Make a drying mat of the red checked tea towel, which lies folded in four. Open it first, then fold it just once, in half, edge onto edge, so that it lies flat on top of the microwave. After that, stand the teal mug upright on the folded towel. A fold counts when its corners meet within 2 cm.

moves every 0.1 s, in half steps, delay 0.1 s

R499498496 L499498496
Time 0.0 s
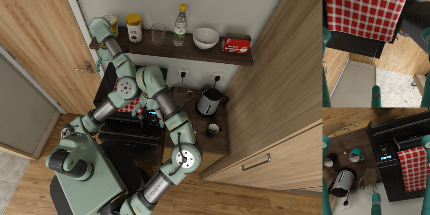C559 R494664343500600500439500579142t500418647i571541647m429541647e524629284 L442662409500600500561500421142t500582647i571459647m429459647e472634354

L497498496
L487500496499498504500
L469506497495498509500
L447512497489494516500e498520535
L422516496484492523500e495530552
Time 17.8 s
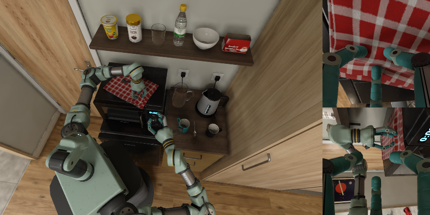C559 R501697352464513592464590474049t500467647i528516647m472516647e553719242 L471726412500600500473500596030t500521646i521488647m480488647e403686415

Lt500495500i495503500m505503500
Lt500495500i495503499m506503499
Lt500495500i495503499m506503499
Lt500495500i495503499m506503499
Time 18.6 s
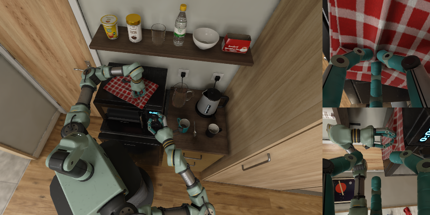C559 R501697352464513592464590474049t500467647i528516647m472516647e553719242 L471726412500600501473500596008t500510647i512493647m489494647e403686415

Lt500494500i494503500m505503500
Lt500498499i493504499m505504499
Li497502498m506504499
Lt500495498i494504497m504503498
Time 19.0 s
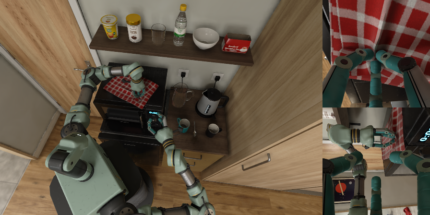C559 R501697352464513592464590474049t500467647i528516647m472516647e553719242 L471726412500600501473500596005t500509648i511494649m491494648e403686415

Lt500482491i480511487m518511487
Lt500471482i467519473m531518473
Lt500465474i460524460m538523460
hold
Li462524461m537524461
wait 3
R491500506505500495500 L499486496497500492500
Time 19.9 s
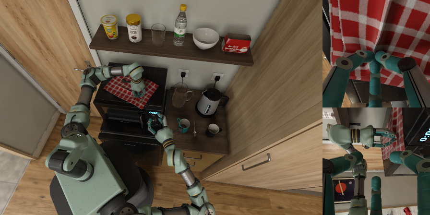C559 R501697352464513592464590474049t500467647i528516647m472516647e553719242 L471726412500600501473499596002t500507647i508493647m493494647e403686415

R482506515510500490500 L501470496491498485500
R468510528515500483500 L505450495488498478500
R463512533517502481500 L507438493485496474500
R463510531517502481500 L506440489482498469500
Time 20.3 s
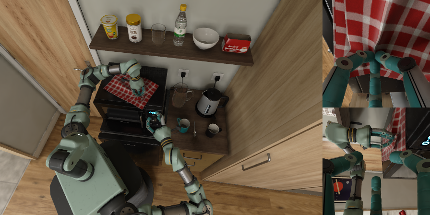C559 R497699356465509593472594480049t500467647i528516647m472516647e551724247 L472719411511599495472508596001t500507647i507493647m493494647e400686414

R472508525517502481500 L506450487482498465500
R477506520517502481500 L505460485481500463500
R479506520517500481500 L507464482481500463500
R479506520515500481500e472536527 L507464481481500463500i463524462
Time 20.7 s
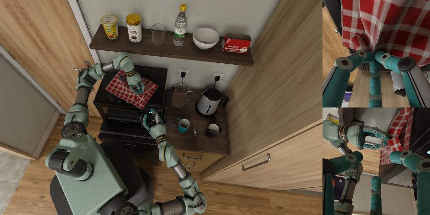C559 R493700360466504594482598489049t500467647i528516647m472516647e548728252 L473712409528595485474522594001t500507647i507493647m493494647e395688414

R480506522515500481500e466542528 L507466481479500461500
R480504522515502483500e461548529 L507464481479500461500
R480506522515502483500e462544527 L507466481481500463500
R483504517514502485500e468538524 L507470482484500468500
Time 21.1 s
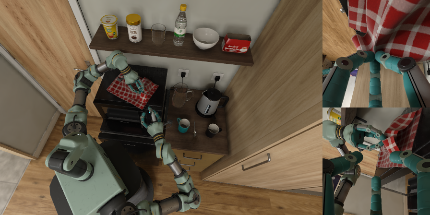C559 R490702365466500594492600498049t500467647i528516647m472516647e543735257 L475707406549583474481539590001t500507647i507493647m493494647e388694413

R488502512510502488500e475528517 L505478485488500476500
Re486514511 L504486489
R498498500504500497500
L501494494500500498500
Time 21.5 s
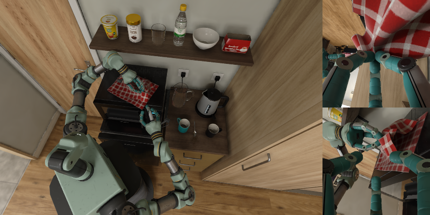C559 R488702368467497594499600503049t500467647i528516647m472516647e538740260 L476703404559574469487547587001t500507647i507493647m493494647e384698412

hold
hold
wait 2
R497496496 L497498496
hold
